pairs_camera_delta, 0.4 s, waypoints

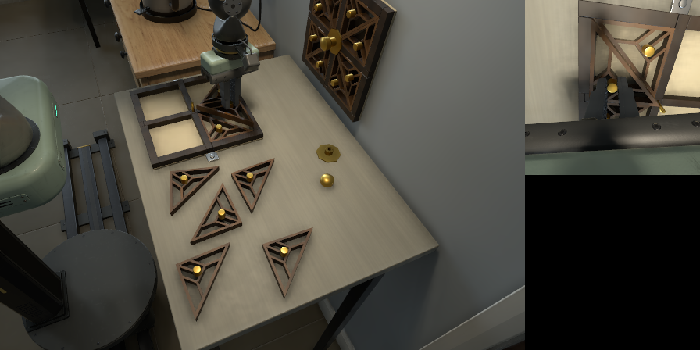R -72 -164 797, -6 67 74, -82 39 -42, 12. Camera 1403, 4 -62 -79

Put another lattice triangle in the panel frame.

position x=+1 y=+3 z=+7 rotation rx=-0.1 ry=+0.3 rz=+0.2 grip=-12
